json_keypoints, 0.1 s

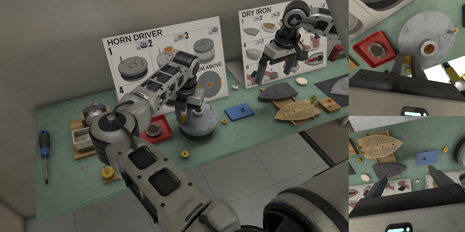R 490 -256 157, 0 0 -100, 0 100 0, 110. L 507 71 83, 0 0 -100, -69 -73 0, 22. Base. Camera 37 322 677, 61 -28 -74, -43 -90 -1
{"right": {"points": [489.3, -255.6, 277.2, 489.5, -320.7, 157.2, 489.6, -190.7, 157.1]}, "left": {"points": [507.1, 70.9, 203.0, 492.4, 55.3, 83.0, 521.5, 86.0, 83.0]}, "base": [0.0, 0.0, 0.000]}

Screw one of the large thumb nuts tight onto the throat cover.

{"right": {"points": [490.0, -255.4, 277.3, 490.0, -320.4, 157.3, 490.1, -190.4, 157.3]}, "left": {"points": [507.2, 70.5, 202.0, 495.2, 44.2, 82.1, 519.1, 96.3, 82.0]}, "base": [-0.1, 0.0, 0.000]}
